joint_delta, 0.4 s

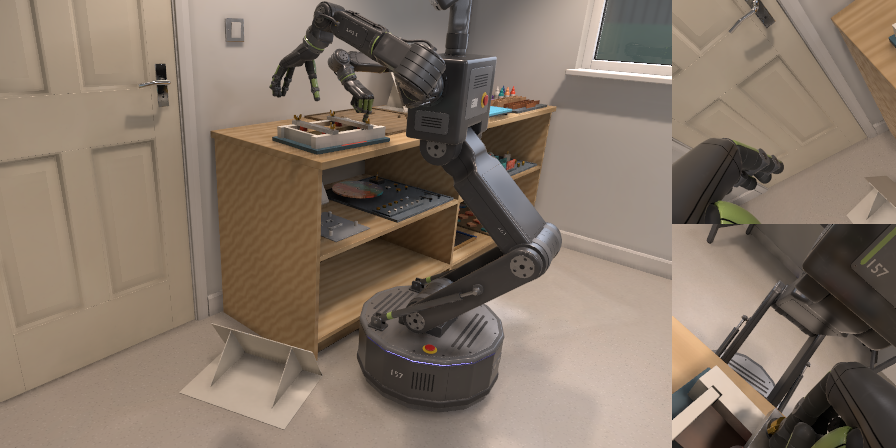R joints 91 23 -87 88 127 -106 -107, 377 -77 913, 0 0 -100, -100 4 0, 0, tips 21 45 80, 16 54 126, 6 44 75, -10 40 66, -22 39 60. L joints 67 121 -38 126 110 -72 15, 283 433 1056, 0 0 -100, -100 0 0, 96, tips 15 12 123, 21 -106 124, 4 -106 125, -13 -107 122, -28 -104 102. Torso joints 324. Base. Camera -585 1580 1254, 50 -78 -37, -83 -55 3

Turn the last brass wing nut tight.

R504539495580511525532500t501500500i501491497m500500500r500500500l500500501 L501501497499500501498500 B500500500
